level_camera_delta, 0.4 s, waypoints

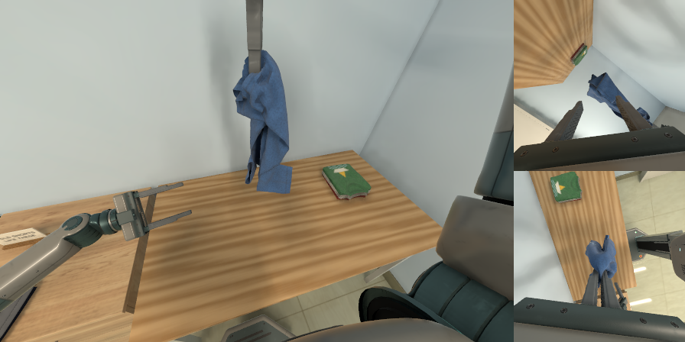R -3 88 418, 1 100 0, -13 0 -99, 7. L -228 428 328, 92 -1 40, -29 -69 66, 79. Base. Head -17 43. Camera 786, 0 68 73, 100 0 0

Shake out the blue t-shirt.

R500491503500541501498 L522510482499489474500 B500500500
